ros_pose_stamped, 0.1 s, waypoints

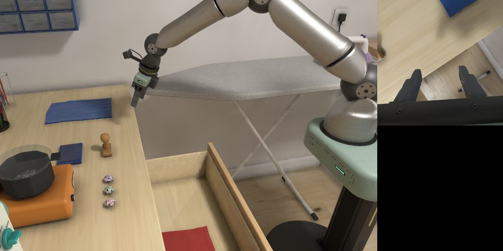R 652 -365 899, 32 -19 -93, -49 -87 1, 60. Base. Camera 725 653 1401, -22 -83 -52, -97 25 1
pose: {position: {x: 0.6516, y: -0.3647, z: 0.8993}, orientation: {x: 0.951, y: -0.245, z: 0.181, w: 0.051}}
gripper: {position: 0.0595}
base: {forward: 0.0000, left: 0.0000, turn_left: 0.000}

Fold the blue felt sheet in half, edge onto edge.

pose: {position: {x: 0.6925, y: -0.3968, z: 0.9055}, orientation: {x: 0.940, y: -0.270, z: 0.201, w: 0.060}}
gripper: {position: 0.0555}
base: {forward: 0.0000, left: -0.0001, turn_left: 0.000}
